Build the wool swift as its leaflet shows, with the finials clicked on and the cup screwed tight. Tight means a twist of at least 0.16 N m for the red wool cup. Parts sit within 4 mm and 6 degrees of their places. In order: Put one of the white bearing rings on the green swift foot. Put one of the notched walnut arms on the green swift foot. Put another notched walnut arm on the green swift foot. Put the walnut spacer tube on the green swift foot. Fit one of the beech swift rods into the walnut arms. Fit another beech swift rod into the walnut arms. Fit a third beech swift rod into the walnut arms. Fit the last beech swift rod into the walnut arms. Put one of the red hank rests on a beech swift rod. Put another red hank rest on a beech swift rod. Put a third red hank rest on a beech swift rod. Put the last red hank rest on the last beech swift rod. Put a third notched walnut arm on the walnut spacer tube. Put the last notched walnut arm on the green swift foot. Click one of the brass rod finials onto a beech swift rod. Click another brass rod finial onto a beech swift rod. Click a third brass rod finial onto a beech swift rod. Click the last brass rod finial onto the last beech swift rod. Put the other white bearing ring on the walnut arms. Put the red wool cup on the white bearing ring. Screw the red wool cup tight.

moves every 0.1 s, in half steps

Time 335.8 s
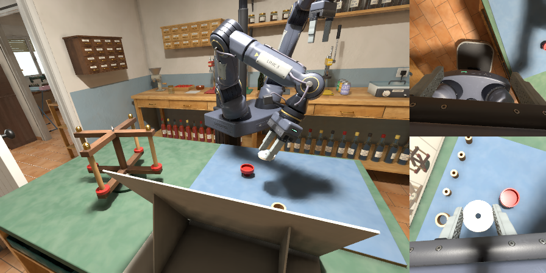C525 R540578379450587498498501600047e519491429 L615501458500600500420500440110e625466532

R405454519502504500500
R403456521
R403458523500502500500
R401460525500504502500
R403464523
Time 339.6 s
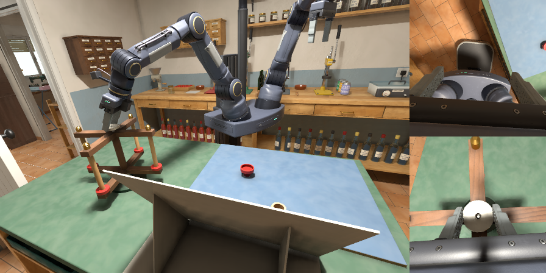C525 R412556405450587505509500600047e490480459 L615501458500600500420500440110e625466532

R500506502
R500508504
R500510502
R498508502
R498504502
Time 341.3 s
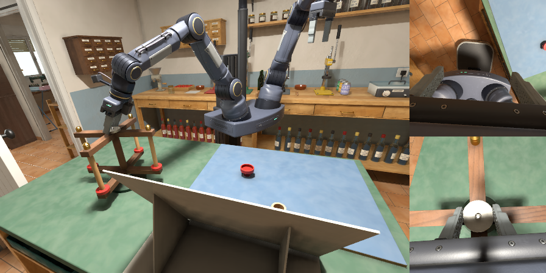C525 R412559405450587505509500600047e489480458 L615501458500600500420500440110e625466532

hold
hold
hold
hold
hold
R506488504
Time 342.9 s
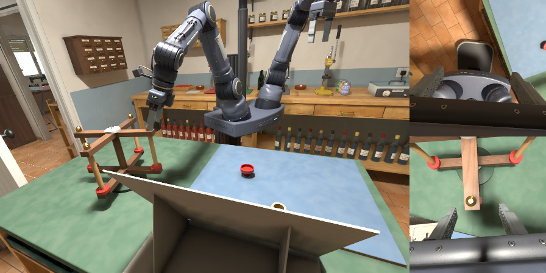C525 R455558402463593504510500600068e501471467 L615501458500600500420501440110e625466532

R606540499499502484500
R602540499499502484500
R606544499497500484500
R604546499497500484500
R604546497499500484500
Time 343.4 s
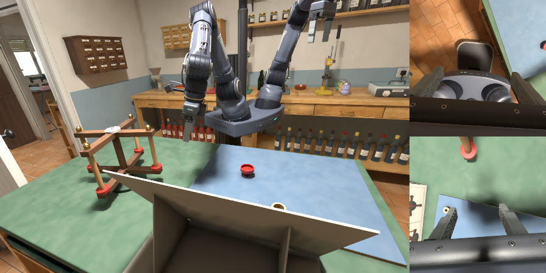C525 R484570401477597502511500599068e502470466 L615501458500600500420500440110e625466532

R600544497499500484500
R600544497499500484500
R600546499499502484500
R602546497497502482500
R598544499497500484500e493520462
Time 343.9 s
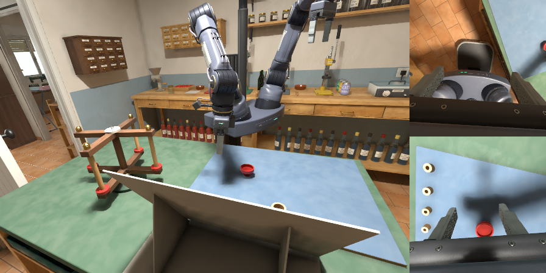C525 R512583399492600501512500599068e502474458 L615501458500600500420500440110e625466532

R600546503499500486500
R590546502499500488500
R582548502497500490500
R560542502498500494500
R538534501
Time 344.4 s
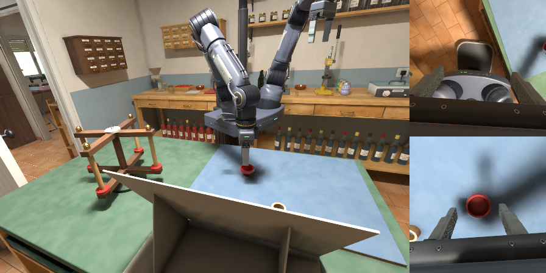C525 R533596399499600500511500599068e503481446 L615501458500600500420500440110e625466532

R520522501500500498500
hold
hold
R500500502
R500512502
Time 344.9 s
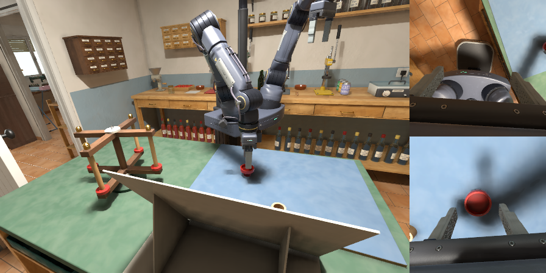C525 R534599399500600500511500599068e503482443 L615501458500600500420500440110e625466532

R498526502
R498536502
R500536500
R500530502
R500524504
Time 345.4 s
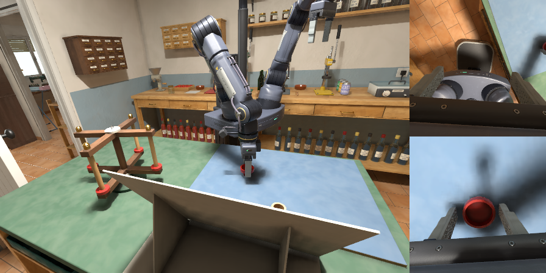C525 R534608399500600501511499599068e504487437 L615501458500600500420500440110e625466532

R500514504
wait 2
R500496502500500500460
R500498502500500500460
R500498502498500500460
hold
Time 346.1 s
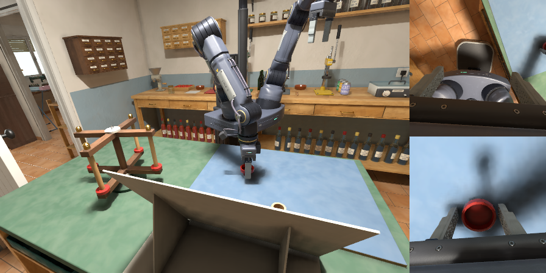C525 R534609399500600500511500599065e504488436 L615501458500600500420500440110e625466532

R500498504500500500460
R500498502500500500490
R500498502500500500490
R500498502500500500490
hold
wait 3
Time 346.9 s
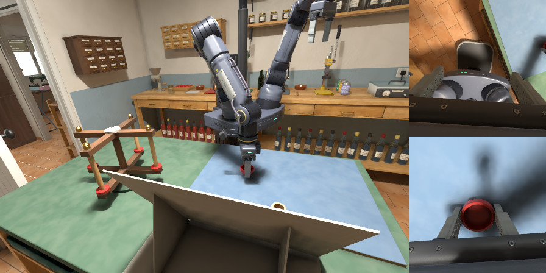C525 R534609399500600500511500599051e504488436 L615501458500600500420500440110e625466532

R500482502
R498464502
R490442505
R480424505
R464418506
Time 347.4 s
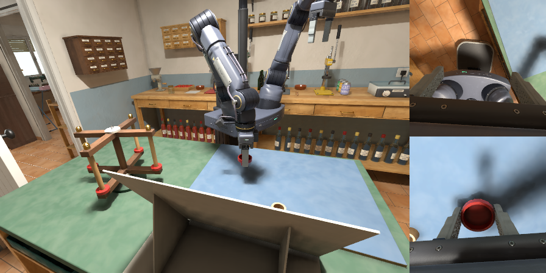C525 R531595399500600500511500599051e503482445 L615501458500600500420500440110e625466532

R450418507
R437424510
R427426511
R420432509
R416432506
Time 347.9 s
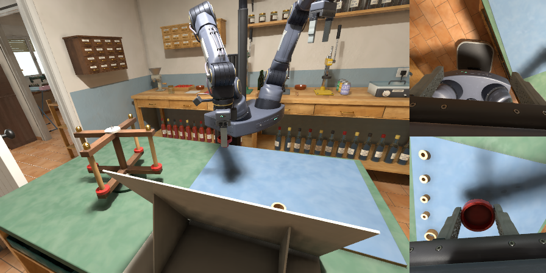C525 R511575401500600500511500599051e502472463 L615501458500600500420500440110e625466532

R416440506
R414444508500498502500
R410448510
R409450512
R410452508
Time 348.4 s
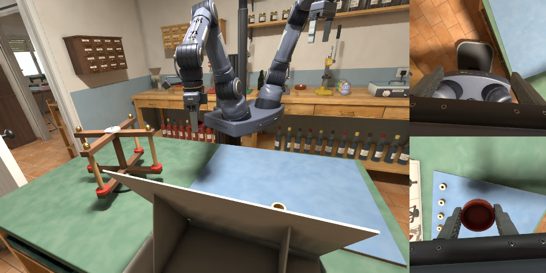C525 R487561403500600500511500599051e504468471 L615501458500600500420500440110e625466532

R412456504
R408460504
R408464506
R406466506
R402468507500498500500
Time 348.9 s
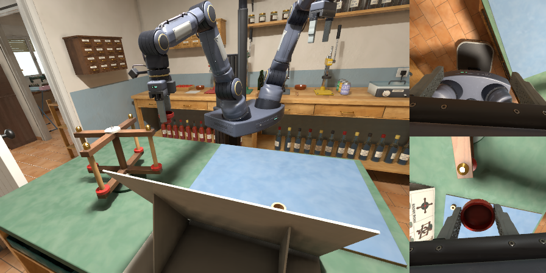C525 R462551403500600500510500599051e501470469 L615501458500600500420500440110e625466532

R402470505
R400474503
R400478505e454534473
R402480507
R396486507
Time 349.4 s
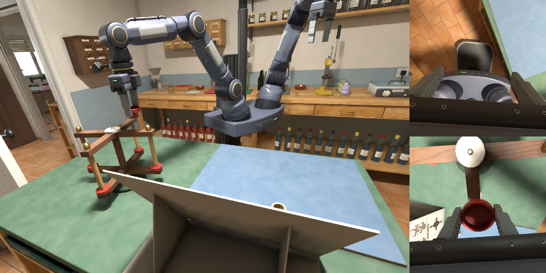C525 R434545404501600500510499600051e490478461 L615501458500600500420500440110e625466532

R400494505
R408504504
R424514503
R452522505
R476524506
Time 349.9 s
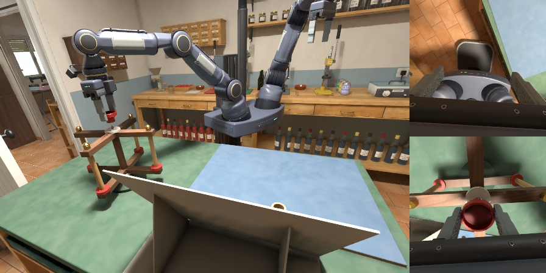C525 R414548405501600501510499600051e476493453 L615501458500600500420500440110e625466532

R492512505
hold
hold
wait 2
R502500502
hold
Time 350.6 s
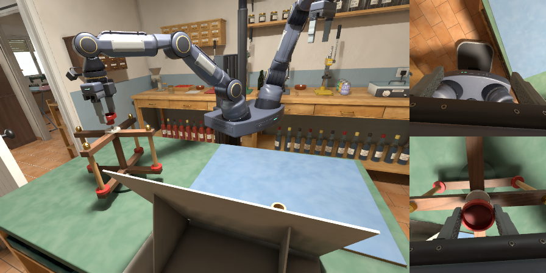C525 R414550405500600500510500600051e475494453 L615501458500600500420500440110e625466532

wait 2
R502500504
R502504504498498500500
R500506504
R500506506
R502508504
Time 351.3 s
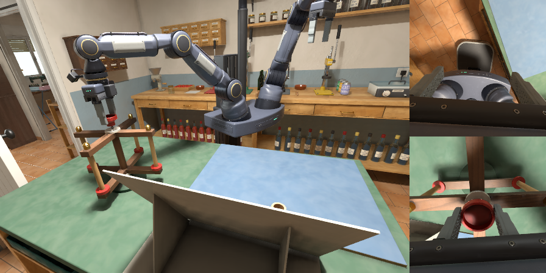C525 R414551405500600500509500600051e476493454 L615501458500600500420500440110e625466532

R500508504
R500508504
R502508504
R500498504
hold
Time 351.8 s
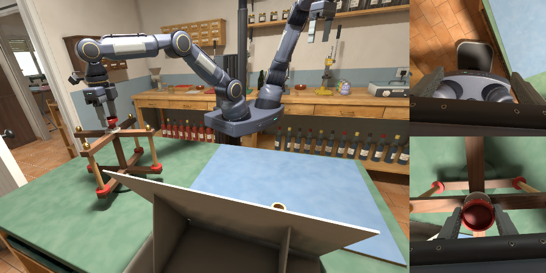C525 R414553405500600500509500600051e476493454 L615501458500600500420500440110e625466532

hold
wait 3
R500498504500508500500
R500498504500544500500
R500498504500580500500
R502498504500600500500
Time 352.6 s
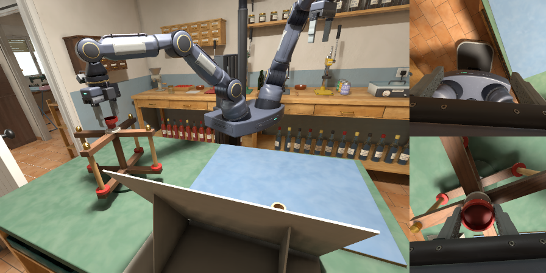C525 R414553405500600500548500588051e476493453 L615501458500600500420500440110e625466532

R502498504500602500500
R502498504500604500500
R500498502500600500500
R500498502500604498500
R500498502500602500500
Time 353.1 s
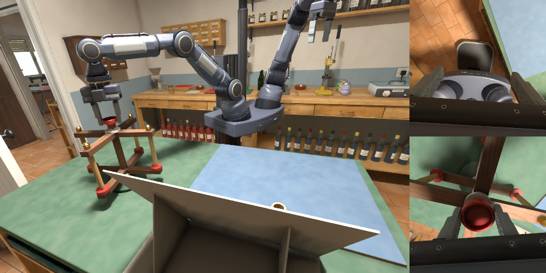C525 R414553405500600500600500510051e478493451 L615501458500600500420500440110e625466532

R500498502500604500500
R498498502500604498500
R498498502500602500500
R498498502500602500500
R498498502498604500500
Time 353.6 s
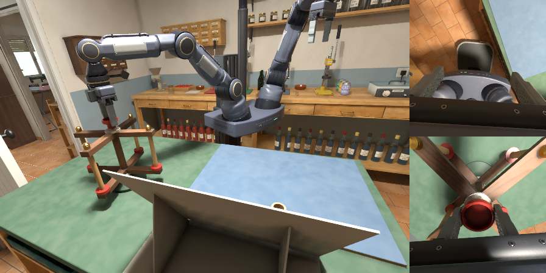C525 R414553405500600500572500430051e480493449 L615501458500600500420500439110e625466532

R498498502498604500500
R496498502498602500500
R496498504498600500500
R496498504498604500500
R496498504500602500500
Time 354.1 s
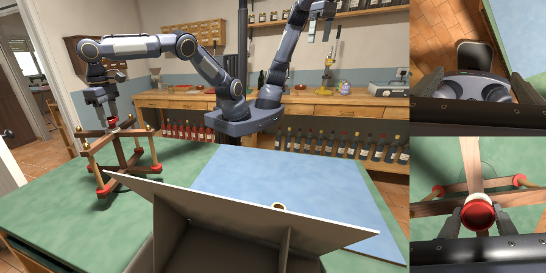C525 R415553405501600500473500404051e481494446 L615501458500600500420500439110e625466532

R496498506500604500500
R496498506500604502500
R496498506500604502500
R498498506500602502500
R499498508500602500500
